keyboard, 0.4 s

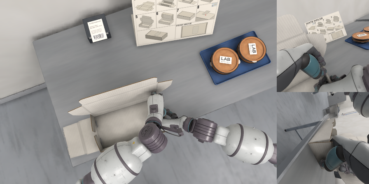R 118 1047 92, -23 73 65, -95 -1 -32, 9, tips 21 44 152, 29 74 153, 6 73 153. L 106 974 119, 24 96 14, 18 10 -98, 11, tips 21 -43 153, 30 -74 155, 6 -75 154. Base. Camera 1079, 0 98 18, 100 0 0

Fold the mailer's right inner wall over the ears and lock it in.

R> r1 w2 x9 L> r6 z10 thumb 0 2 1
